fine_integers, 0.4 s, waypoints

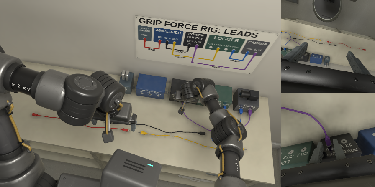R 671 -163 67, 26 0 -97, 0 100 0, 29. L 304 89 547, 0 0 -100, 0 100 0, 110. Base. Camera 57 -42 1235, 47 9 -88, 18 -98 -1
67143,-16259,6699,-2,28787,28,2889,30382,8901,54668,13,-31414,22,11000,0,0,0

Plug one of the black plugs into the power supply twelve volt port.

65946,-17805,7198,3261,29025,-391,2889,30403,8909,54672,16,-31415,22,11000,-6,0,-1
